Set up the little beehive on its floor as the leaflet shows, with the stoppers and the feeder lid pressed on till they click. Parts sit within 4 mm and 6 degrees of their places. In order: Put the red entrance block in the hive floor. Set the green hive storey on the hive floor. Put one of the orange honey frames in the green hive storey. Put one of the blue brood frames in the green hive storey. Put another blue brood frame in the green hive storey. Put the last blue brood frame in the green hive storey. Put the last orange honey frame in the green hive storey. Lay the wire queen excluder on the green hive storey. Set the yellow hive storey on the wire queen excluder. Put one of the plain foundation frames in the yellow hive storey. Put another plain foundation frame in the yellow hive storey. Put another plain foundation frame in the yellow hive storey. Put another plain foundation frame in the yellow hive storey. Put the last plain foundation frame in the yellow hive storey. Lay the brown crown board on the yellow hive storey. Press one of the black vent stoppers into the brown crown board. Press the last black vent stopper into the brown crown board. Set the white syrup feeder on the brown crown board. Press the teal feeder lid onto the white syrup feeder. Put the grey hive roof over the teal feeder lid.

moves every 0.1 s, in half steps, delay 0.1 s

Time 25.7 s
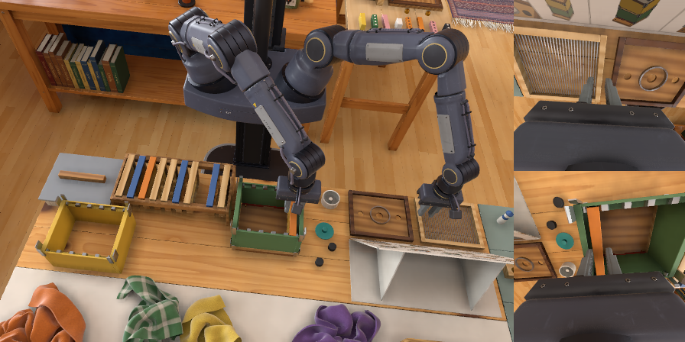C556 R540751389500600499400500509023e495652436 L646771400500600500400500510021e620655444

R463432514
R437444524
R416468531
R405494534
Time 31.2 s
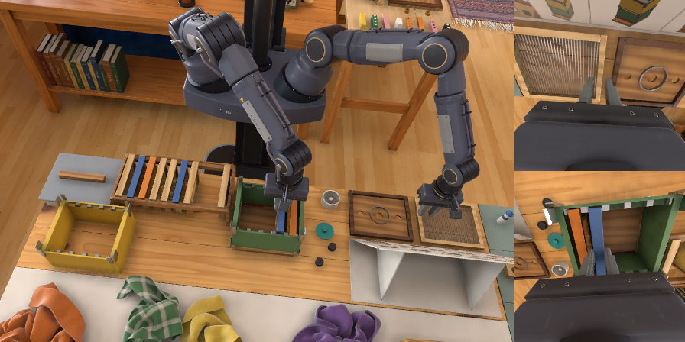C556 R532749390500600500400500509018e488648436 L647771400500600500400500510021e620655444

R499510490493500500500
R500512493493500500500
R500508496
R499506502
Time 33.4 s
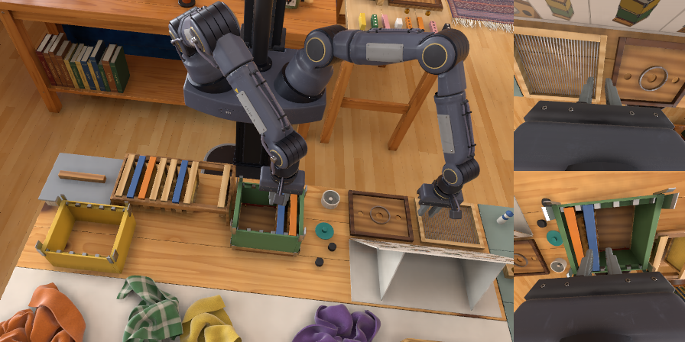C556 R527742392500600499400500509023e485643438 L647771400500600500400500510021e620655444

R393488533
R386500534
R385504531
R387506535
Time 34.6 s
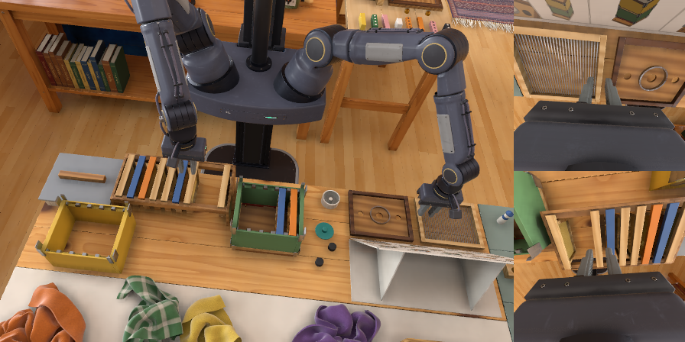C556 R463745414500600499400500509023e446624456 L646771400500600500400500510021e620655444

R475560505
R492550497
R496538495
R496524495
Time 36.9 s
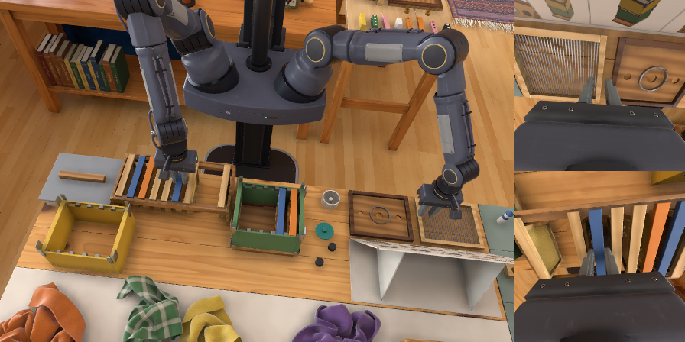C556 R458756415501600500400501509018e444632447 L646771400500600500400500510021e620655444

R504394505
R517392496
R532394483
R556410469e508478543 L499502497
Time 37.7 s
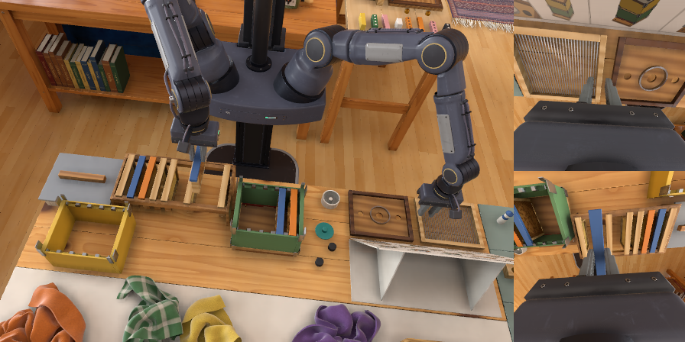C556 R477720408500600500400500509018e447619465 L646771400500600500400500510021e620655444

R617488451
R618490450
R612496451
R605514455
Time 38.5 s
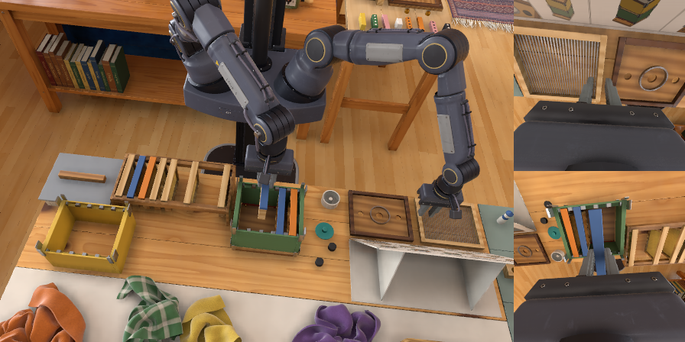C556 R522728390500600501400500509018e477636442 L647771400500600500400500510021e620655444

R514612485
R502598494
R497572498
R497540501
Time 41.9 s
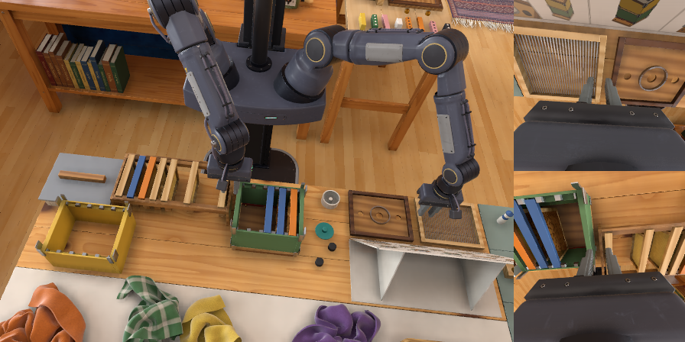C556 R493743399500600499400500508023e461632445 L646771400500600500400500510021e620655444

R392504528
R393504529
R391504530
R385506531
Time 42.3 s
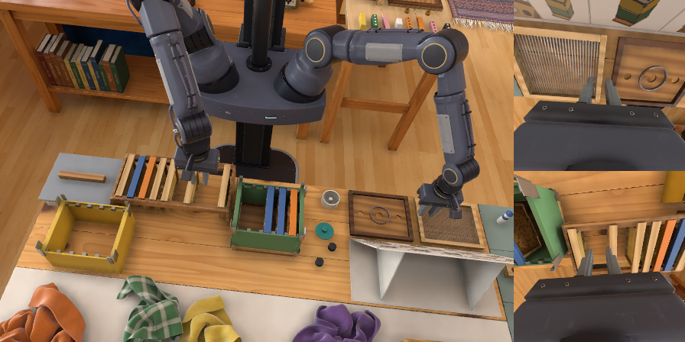C556 R472743406500600499400500508023e449628451 L646771400500600500400500510021e620655444

R390506531
R391506530
R390506527
R392510523
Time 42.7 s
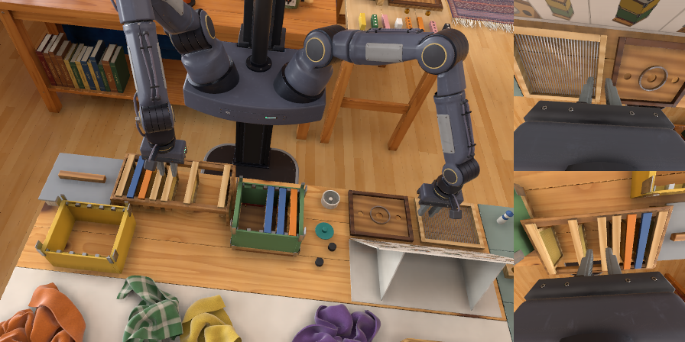C556 R449744412500600499400500508023e437626459 L647771400500600500400500510021e620655444

R402524520
R414538519
R441546514
R469548508
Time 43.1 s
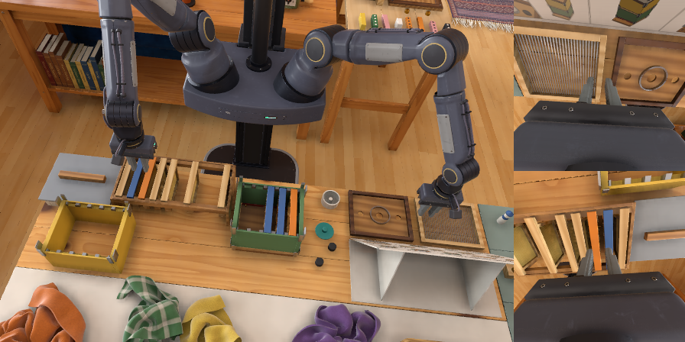C556 R429748417500600500400500509023e428628462 L646771400500600500400500510021e620655444

R487544501
R496536495
R499524494
hold
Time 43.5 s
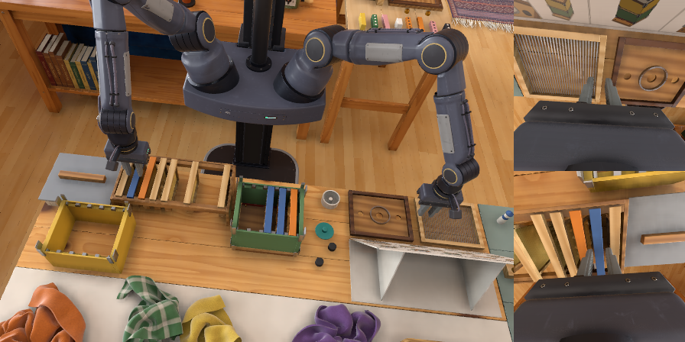C556 R425756418500600500400500508023e426632458 L646771400500600500400500510021e620655444

hold
hold
R498506499501500498500
R500510500
R501518503
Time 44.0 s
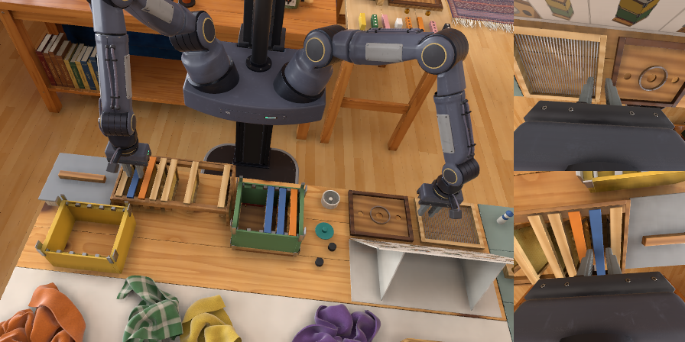C556 R425757418500600500400500509023e426633457 L646771400500600500400500510021e620655444

R502522501
R500516500
hold
hold
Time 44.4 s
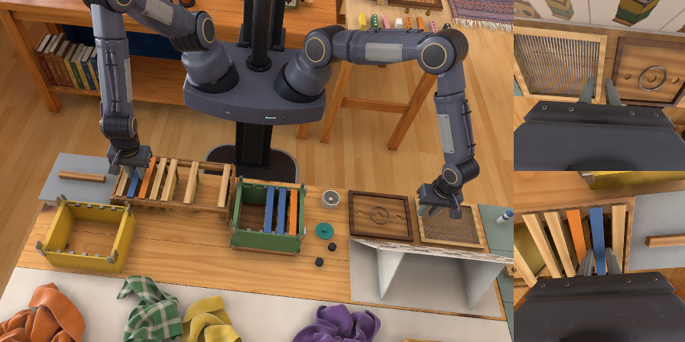C556 R426760419501600500400501509023e425634455 L646771400500600500400500510021e620655444

R499504497500500500486
hold
hold
R497502498
hold
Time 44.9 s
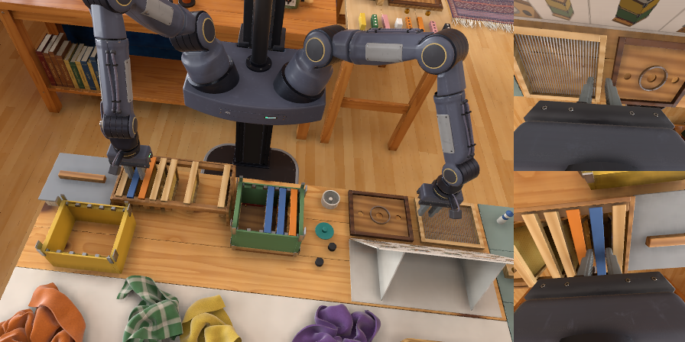C556 R426760419501600500400501509023e425634455 L646771400500600500400500510021e620655444

hold
hold
hold
R499472497
R500438496
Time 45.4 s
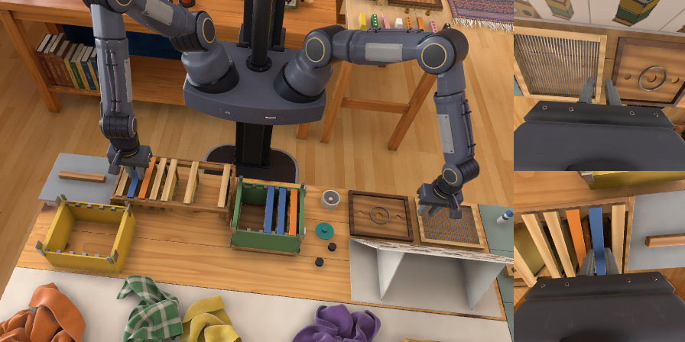C556 R425760419501600500400501509018e425634455 L646771400500600500400500510021e620655444

R500406496
R505396496
R516392486
R533400478
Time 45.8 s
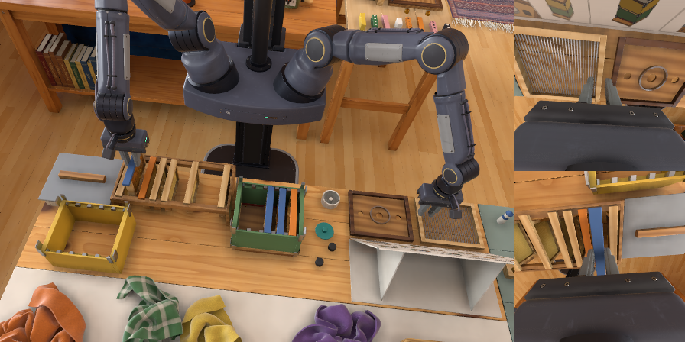C556 R426740418500600500400501509018e428625467 L646771400500600500400500510021e620655444

R556418472
R578432467
R596454465
R606472464
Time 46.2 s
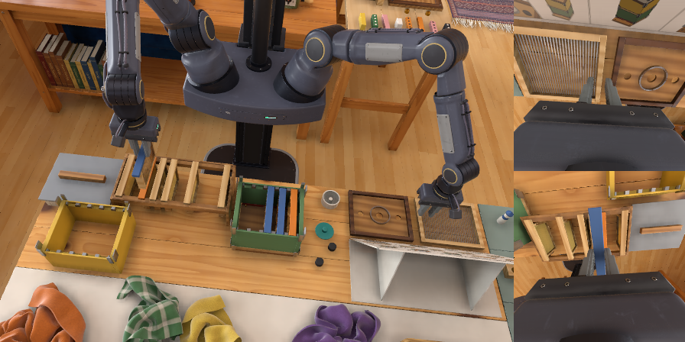C556 R439723413500600500400500509018e433620474 L646771400500600500400500510021e620655444

R610484466
R612488463
R609492463
R610496462e536506466
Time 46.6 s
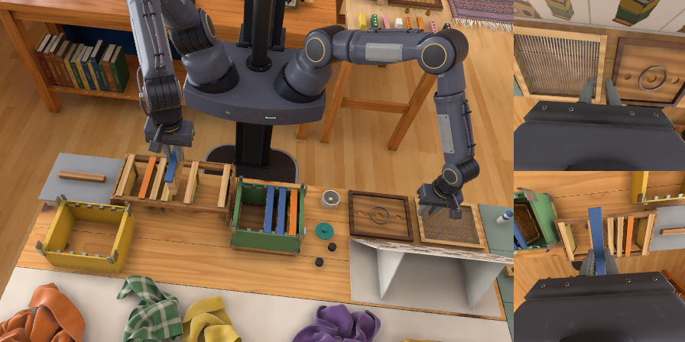C556 R462719406500600500400500509018e440620468 L646771400500600500400500510021e620655444

R608496465
R613494465
R609494468
R605500465
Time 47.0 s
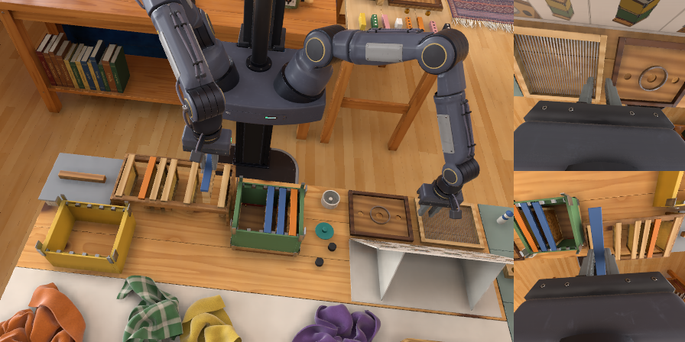C556 R485717400500600500400500509018e449623458 L647771400500600500400500510021e620655444

R604518464
R604538464
R589568472
R570590481
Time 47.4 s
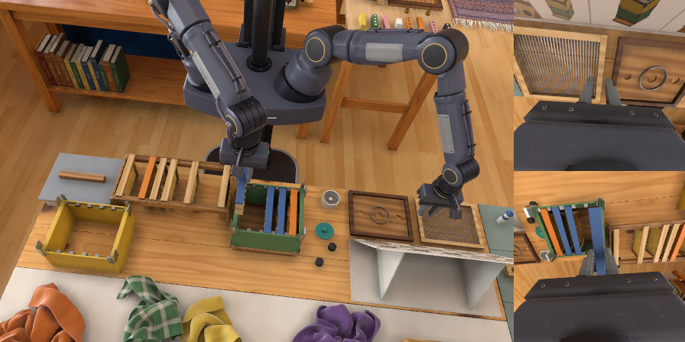C556 R507722393500600500400500509018e462629448 L647771400500600500400500510021e620655444

R542608487
R520608491
R503592495
R499568497
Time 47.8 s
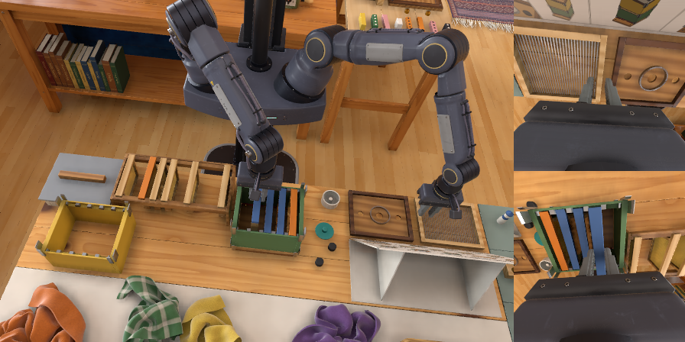C556 R515744391500600500400500509018e474641437 L647771400500600500400500510021e620655444

R498538499
R499514497
hold
hold
R497506493497500501500
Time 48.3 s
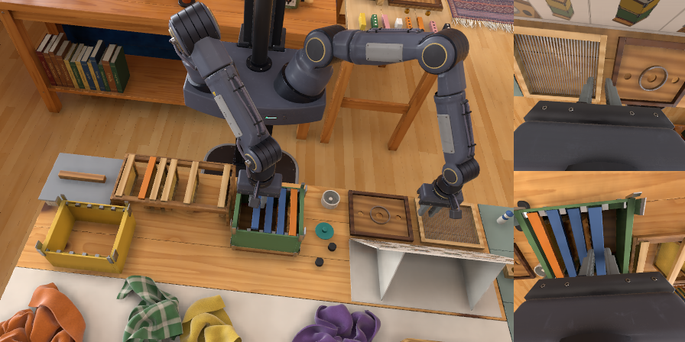C556 R515749391501600500400501509018e475643436 L647771400500600500400500510021e620655444

R498510489494500501500
R499514490494500501500
R500512493496500500500
R499508502
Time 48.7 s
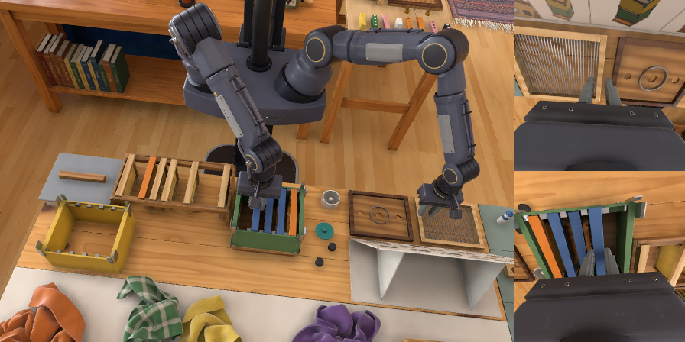C556 R515750390500600497400500508018e476643436 L647771400500600500400500510021e620655444

R500504507
R500506504502500501500
R498510499504500500500
R500514496507500500500
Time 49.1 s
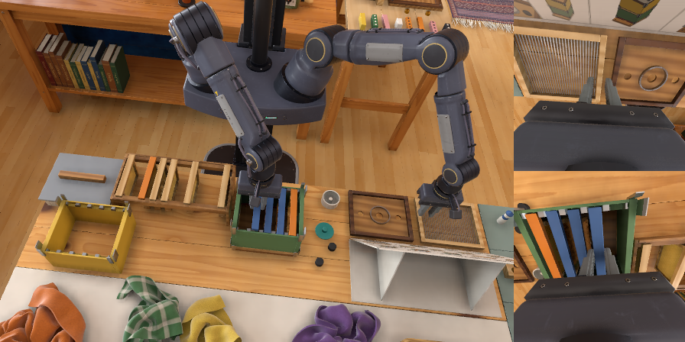C556 R515751391500600496400500509018e476643436 L647771400500600500400500510021e620655444

R500512493506500499514
R499508494503500499505
R498504496
hold
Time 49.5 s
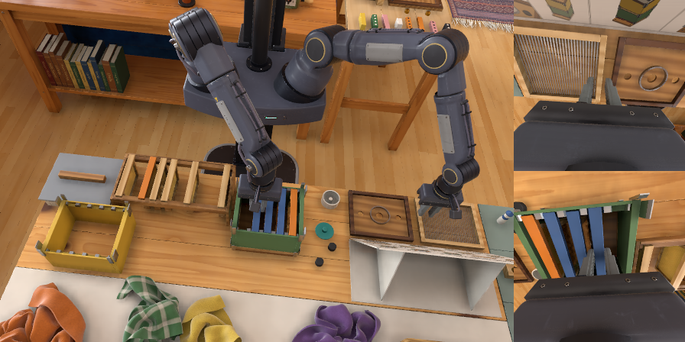C556 R516753391500600500400500509018e476645434 L647771400500600500400500510021e620655444

hold
hold
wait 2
R490476501
R476450504500500500503
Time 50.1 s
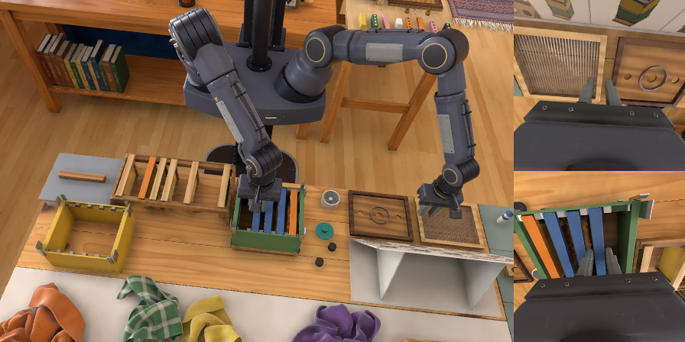C556 R515753391500600500400500508023e476645434 L647771400500600500400500510021e620655444

R445442515
R416458524e430444543
R394478532
R387496535
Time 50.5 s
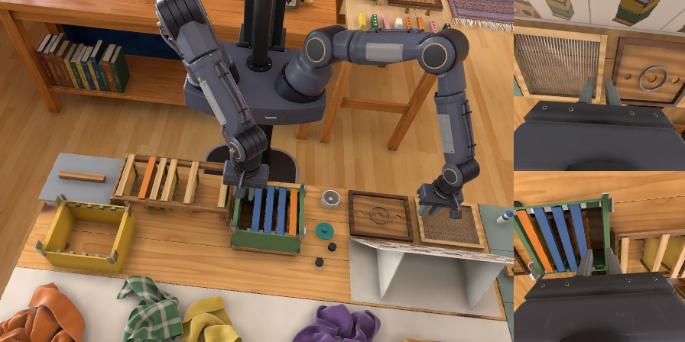C556 R503742395500600499400500509026e467637440 L647771400500600500400500510021e620655444

R388508537
R388512537
R384512537
R382510536
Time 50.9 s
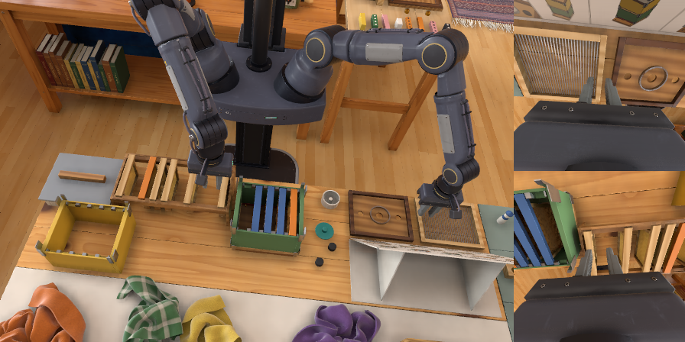C556 R480743402500600499400500508026e453631447 L647771400500600500400500510021e620655444

R379508536
R383506534
R387506535
R387510535
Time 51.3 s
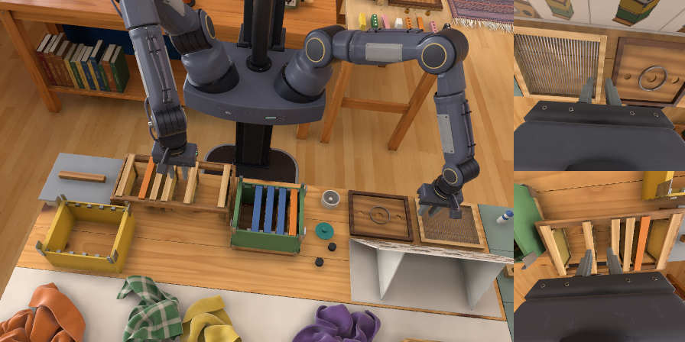C556 R457744410500600499400500508026e440627455 L647771400500600500400500510021e620655444

R393524533
R400536531
R430546519
R461548508
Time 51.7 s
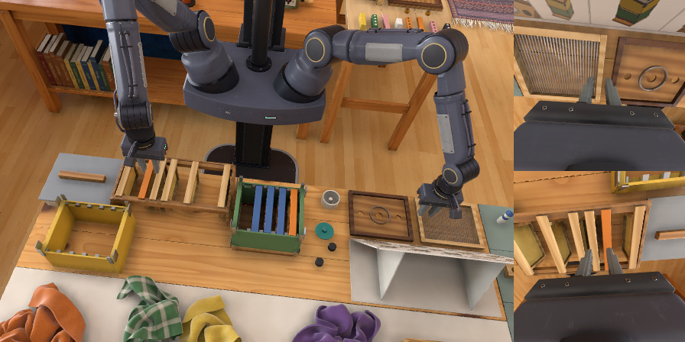C556 R436748417500600500400500508026e430628461 L646771400500600500400500510021e620655444

R487546499
R496538495
R499524497
hold
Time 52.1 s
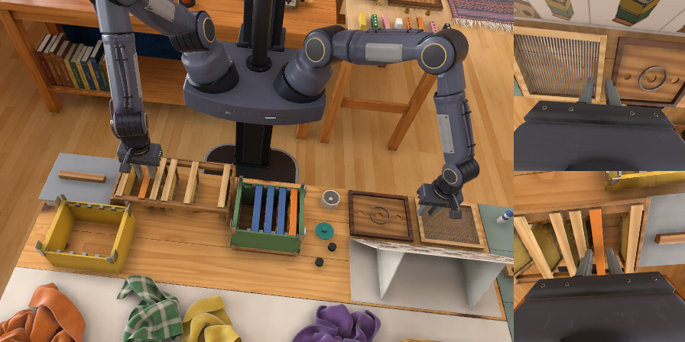C556 R433757418500600500400500508026e428632456 L646771400500600500400500510021e620655444

hold
R498502496501500498500
hold
hold
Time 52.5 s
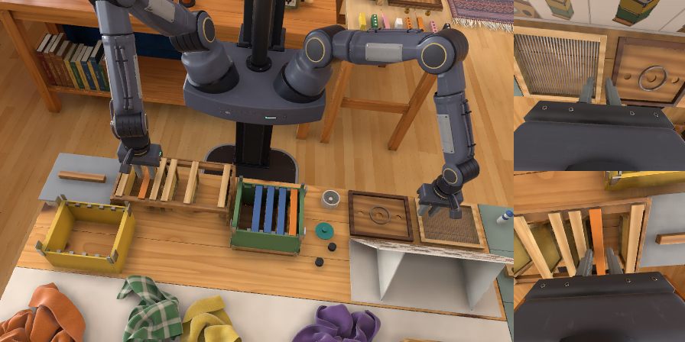C556 R433757417501600500400501508026e427632456 L646771400500600500400500510021e620655444

R498506499
R497508501
R497516501501500503500
R498520499
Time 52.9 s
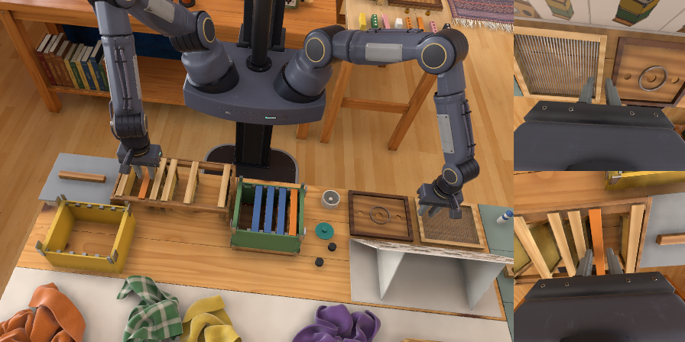C556 R433757418501600500400501508026e427633456 L646771400500600500400500510021e620655444

R499514497500500500500
hold
hold
R499504497500500500483
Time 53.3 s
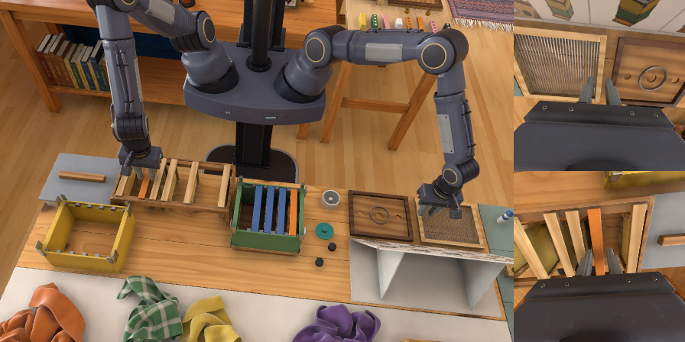C556 R433759418500600500400500509026e428634454 L646771400500600500400500510021e620655444

hold
hold
hold
hold
hold
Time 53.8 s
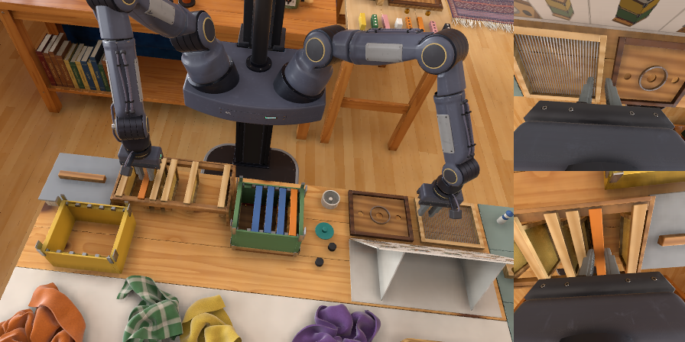C556 R433759418500600500400500509018e428634454 L646771400500600500400500510021e620655444

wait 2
R498472496
R498438496
R498408492
R501396491
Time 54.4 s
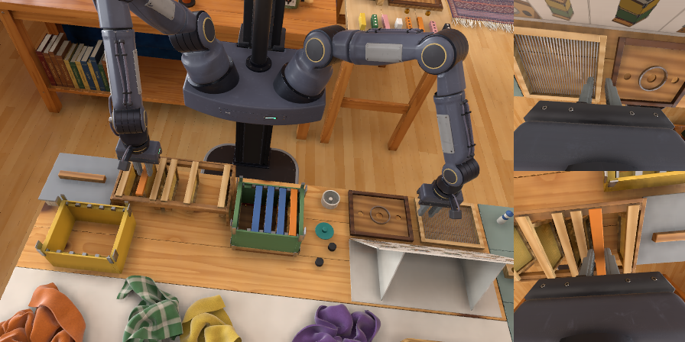C556 R433751418500600500400500509018e428630458 L646771400500600500400500510021e620655444

R517392485
R540404483
R566426476
R584448469
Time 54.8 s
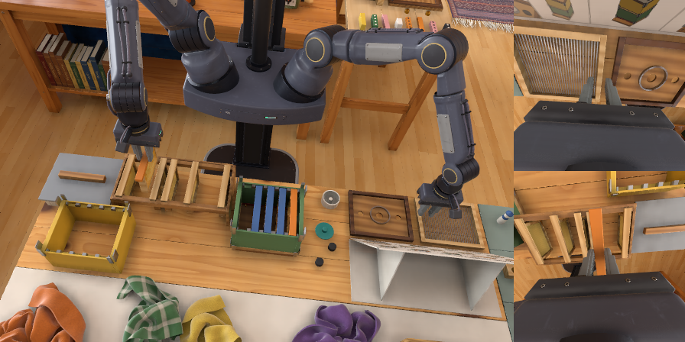C556 R439729415500600500400500509018e431622471 L646771400500600500400500510021e620655444

R598474463
R605486458
R611490457
R614488456e536506466
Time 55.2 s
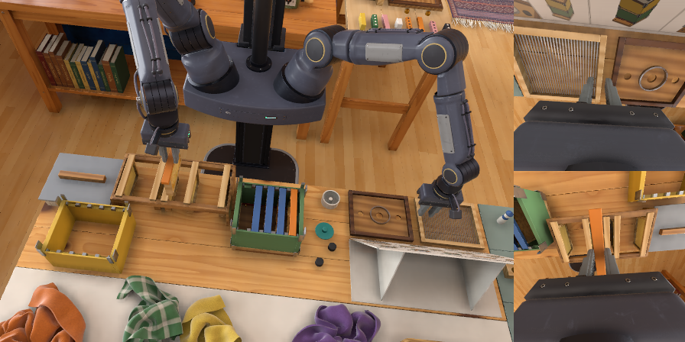C556 R459724408500600500400500509018e437621467 L646771400500600500400500510021e620655444

R612486458
R612484455
R610482454
R606486457
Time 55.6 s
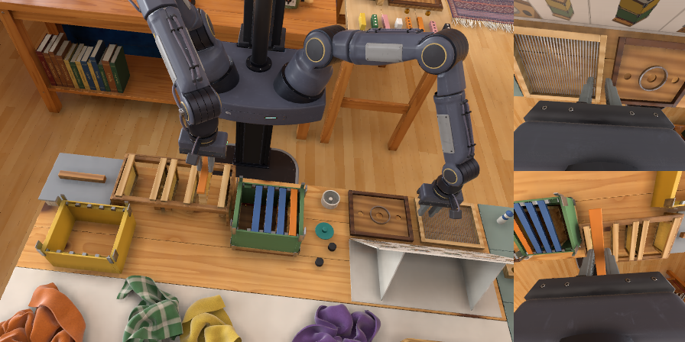C556 R483720400499600500400499509018e447624457 L647771400500600500400500510021e620655444

R602500459
R596520465
R571552474
R540582485
